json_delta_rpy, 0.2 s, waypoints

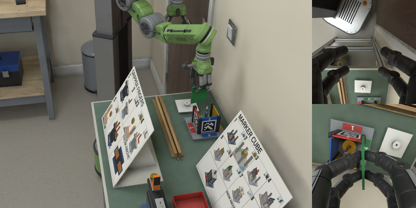R 441 -401 992, 0 0 -100, -68 73 1, 0, tips 19 -8 146, 18 6 146, -18 5 146, -18 -8 146. L 227 -37 1041, 0 0 -100, 88 47 0, 49, tips 18 33 146, 18 -33 146, -18 -33 146, -18 33 146. Base. Camera 697 -1882 2025, -23 76 -60, 95 30 2

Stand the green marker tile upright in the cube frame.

{"right": {"position": {"x": 13.0, "y": 4.7, "z": -3.0}, "rotation": {"roll": 0.0, "pitch": -0.4, "yaw": -8.5}, "thumb": {"thumb_x": 0.0, "thumb_y": 20.4, "thumb_z": -11.6}, "index": {"index_x": 0.0, "index_y": -29.0, "index_z": -18.0}, "middle": {"middle_x": 0.0, "middle_y": -29.4, "middle_z": -18.5}, "ring": {"ring_x": 0.0, "ring_y": 29.0, "ring_z": -17.4}}, "left": {"position": {"x": 0.0, "y": 0.1, "z": 0.0}, "thumb": {"thumb_x": 0.0, "thumb_y": 0.1, "thumb_z": 0.0}, "index": {"index_x": 0.0, "index_y": -0.3, "index_z": 0.1}, "middle": {"middle_x": 0.0, "middle_y": -0.3, "middle_z": 0.1}, "ring": {"ring_x": 0.0, "ring_y": 0.3, "ring_z": 0.0}}}
